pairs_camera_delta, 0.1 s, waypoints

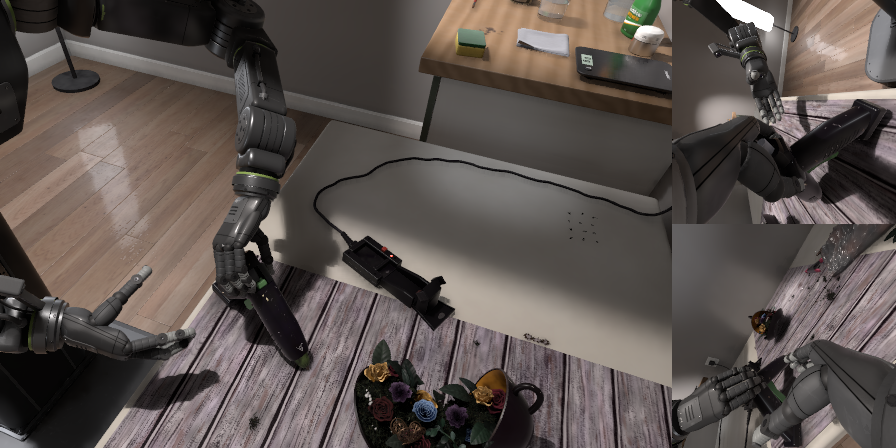R -219 103 582, 71 -46 54, 60 79 -12, 81, tips 13 -10 103, 18 89 104, 3 89 105, -11 90 102, -24 88 86. L -117 77 642, 33 89 32, 71 -46 54, 40, tips 13 -14 104, 16 -66 105, 3 -66 105, -10 -58 102, -23 -60 92. Camera 617, 6 -72 -69

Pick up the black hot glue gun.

R: position x=+0 y=+0 z=+0 thumb thumb_x=+0 thumb_y=+0 thumb_z=+0 index index_x=+0 index_y=+0 index_z=+0 | L: position x=+3 y=-26 z=-24 rotation rx=-0.1 ry=+0.0 rz=-0.1 grip=-14 thumb thumb_x=+4 thumb_y=-45 thumb_z=-20 index index_x=+1 index_y=+30 index_z=-10 middle middle_x=+0 middle_y=+17 middle_z=-4 ring ring_x=+0 ring_y=+0 ring_z=+0 little little_x=+0 little_y=+0 little_z=+0
